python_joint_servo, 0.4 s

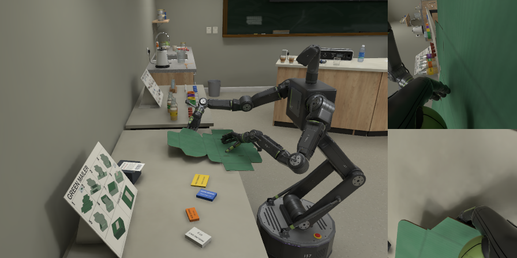R joints 63 11 -15 32 62 -69 91, 729 -134 885, 33 94 -10, 28 -20 -94, 60, tips 15 9 124, 21 84 126, 4 84 125, -13 84 122, -28 88 109. L joints 30 30 -54 112 19 -41 -40, 502 13 812, 82 -2 -57, -1 100 -5, 96, tips 11 13 122, 18 -106 124, 4 -106 125, -13 -107 121, -28 -104 102. Torso joints 363. Base. Camera 753 1662 1610, -3 -93 -38, -100 4 -1
right.servo_j([1.102, 0.197, -0.259, 0.565, 1.081, -1.198, 1.580])
right.gripper.move(0.060)
right.move_thumb(0.015, 0.009, 0.124)
right.move_index(0.021, 0.084, 0.126)
right.move_middle(0.004, 0.084, 0.125)
right.move_ring(-0.013, 0.084, 0.122)
right.move_little(-0.028, 0.088, 0.109)
left.servo_j([0.518, 0.526, -0.951, 1.955, 0.334, -0.713, -0.702])
left.gripper.move(0.096)
left.move_thumb(0.011, 0.013, 0.122)
left.move_index(0.018, -0.106, 0.124)
left.move_middle(0.004, -0.106, 0.125)
left.move_ring(-0.013, -0.107, 0.121)
left.move_little(-0.028, -0.104, 0.102)
torso.move(0.363)
base.move(0.000, 0.000, 0.000)

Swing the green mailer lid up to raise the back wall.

right.servo_j([1.109, 0.195, -0.261, 0.553, 1.080, -1.198, 1.578])
right.move_little(-0.028, 0.087, 0.109)
left.servo_j([0.513, 0.524, -0.960, 1.929, 0.336, -0.697, -0.707])
left.move_thumb(0.022, 0.010, 0.124)
left.move_index(0.024, -0.105, 0.125)
left.move_ring(-0.013, -0.106, 0.122)
